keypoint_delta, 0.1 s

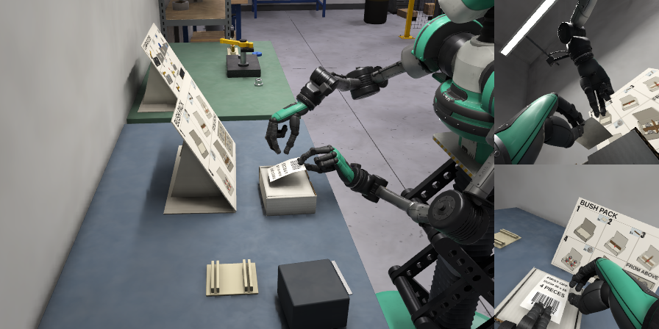R 93 589 1212, -7 94 -33, -99 -10 -5, 8, tips 15 35 125, 24 58 126, 6 58 125, -10 40 67, -21 39 59. L 146 612 1172, -99 10 -9, 10 99 1, 0, tips 15 -41 123, 24 -52 125, 7 -52 125, -10 -42 56, -22 -41 51. Base. Camera 717, 0 47 89, 100 1 0

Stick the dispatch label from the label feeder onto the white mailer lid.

R486501478518504519509507517t500500500i500500500m500500500r500500500l500500500 L498507501501501498501501497t501489496i498506498m499506497r500500500l500500500 B500500500
